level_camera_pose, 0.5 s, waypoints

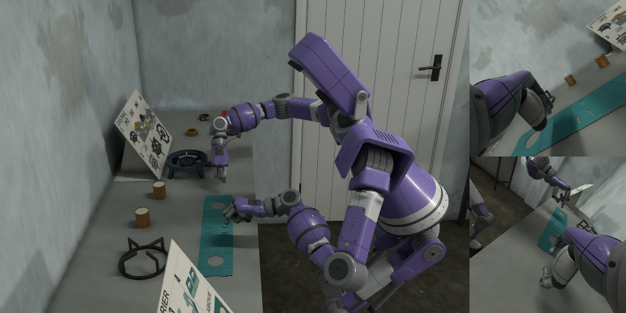R -70 912 1608, 0 99 -10, 1 -10 -99, 16, tips 17 25 106, 17 69 107, 6 44 74, -10 40 66. L -47 875 1268, -64 77 3, 77 64 -3, 0, tips 21 -44 81, 17 -48 124, 6 -44 74, -10 -40 66. Base. Camera 946, -1 45 89, 100 3 0
R483728652500599490501490401016t500500500i500500500m500500500r500500500 L488719567436577503577564497000t500500500i500500500m500500500r500500500 B500500500

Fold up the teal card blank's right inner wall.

R483729652498599490501490401016r500500499 L488727568436577503577564497000i499499500
